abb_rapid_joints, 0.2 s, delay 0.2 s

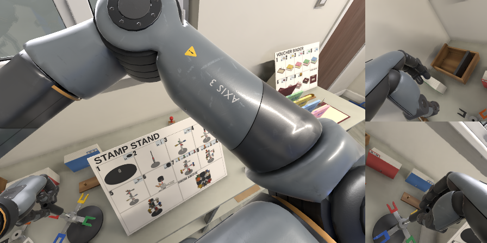R joints 122 9 -91 90 -98 83 -63, 380 194 215, 3 -1 -100, 98 -17 3, 8, tips 17 34 123, 24 58 124, 6 58 124, -14 43 56. L joints 126 112 -122 117 -112 84 -95, 468 425 275, 0 -1 -100, -50 -86 0, 47, tips 17 -15 123, 26 -78 125, 6 -79 125, -13 -40 67. Torso joints 614. Base. Camera 120 -40 621, 61 -35 -72, -49 -87 0
T_ROB_R: MoveAbsJ [121.7,9.1,-91.4,90.3,-97.7,82.8,-63.2], vmax, fine, tool0;
T_ROB_R: g_MoveTo 8.1;
T_ROB_R: Set_thumb [16.9,33.5,123.4];
T_ROB_R: Set_index [24.5,57.8,124.3];
T_ROB_R: Set_middle [5.6,58.5,124.4];
T_ROB_R: Set_ring [-13.5,42.6,56.2];
T_ROB_L: MoveAbsJ [126.1,112.3,-122.4,116.7,-111.9,83.7,-94.5], vmax, fine, tool0;
T_ROB_L: g_MoveTo 47.1;
T_ROB_L: Set_thumb [17.2,-14.8,123.2];
T_ROB_L: Set_index [26.4,-78.1,124.7];
T_ROB_L: Set_middle [5.6,-78.7,124.8];
T_ROB_L: Set_ring [-13.1,-40.2,66.5];
Set_torso [614.3];
Set_base [0.0,0.0,0.0];

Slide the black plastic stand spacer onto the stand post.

T_ROB_R: MoveAbsJ [121.2,8.3,-92.1,90.4,-98.4,82.3,-62.1], vmax, fine, tool0;
T_ROB_R: g_MoveTo 0.0;
T_ROB_R: Set_thumb [18.8,48.3,118.5];
T_ROB_R: Set_index [24.0,51.5,122.3];
T_ROB_R: Set_middle [5.6,50.9,120.9];
T_ROB_R: Set_ring [-13.4,42.2,56.2];
T_ROB_L: MoveAbsJ [126.1,112.4,-122.3,116.8,-111.9,83.7,-94.6], vmax, fine, tool0;
T_ROB_L: g_MoveTo 47.3;
T_ROB_L: Set_thumb [17.3,-14.8,123.2];
T_ROB_L: Set_index [26.1,-78.8,124.6];
T_ROB_L: Set_middle [5.6,-78.6,124.9];
T_ROB_L: Set_ring [-13.3,-40.2,66.7];
